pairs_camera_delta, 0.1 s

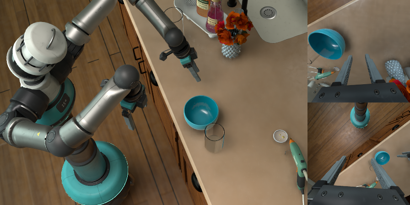R -51 40 1371, 10 48 87, 43 -81 39, 80. L 175 -114 1737, 44 55 71, -6 -77 64, 40. Camera 2525, -10 -48 -87

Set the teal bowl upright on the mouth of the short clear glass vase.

R: position x=+0 y=+0 z=+0 | L: position x=-12 y=+23 z=-12 rotation rx=+0.1 ry=+0.0 rz=+0.0
